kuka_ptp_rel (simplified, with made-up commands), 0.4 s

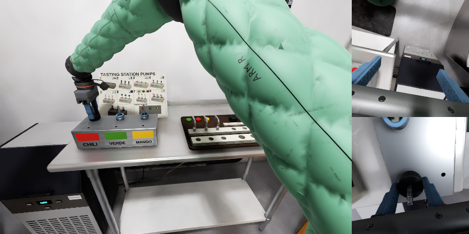R joints 134 -17 -135 71 -23 66 142, 756 313 1062, 0 0 -100, -100 -3 0, 45. L joints 17 114 7 121 122 -98 31, 484 515 1201, 0 0 -100, 0 100 0, 110. Torso joints 555. Base. Head -6 27. Camera 149 -2 1344, 88 -10 -46, -10 -99 1

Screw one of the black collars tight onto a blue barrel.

R: PTP_REL {A1 0.10, A2 -0.07, A3 -0.12, A4 0.05, A5 0.14, A6 -0.06, A7 0.76}
R: GRIP(60.5)
